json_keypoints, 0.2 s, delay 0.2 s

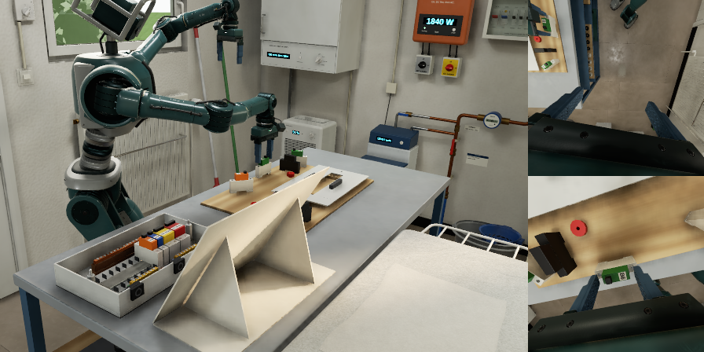R 544 6 77, 0 0 -100, -70 -71 0, 61. L 447 343 392, 0 0 -100, -57 82 0, 110. Base. Camera 249 -1694 624, 16 93 -34, 99 -16 4
{"right": {"points": [544.8, 5.2, 197.5, 572.9, 34.7, 77.5, 516.0, -23.4, 77.5]}, "left": {"points": [446.6, 343.2, 511.9, 409.3, 396.0, 391.7, 483.9, 289.5, 392.0]}, "base": [0.0, 0.0, 0.000]}

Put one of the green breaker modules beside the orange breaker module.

{"right": {"points": [544.4, 5.3, 183.8, 572.1, 34.2, 63.9, 516.3, -22.8, 63.8]}, "left": {"points": [446.9, 343.2, 511.7, 409.5, 396.0, 391.5, 484.1, 289.5, 391.9]}, "base": [0.1, 0.1, 0.000]}
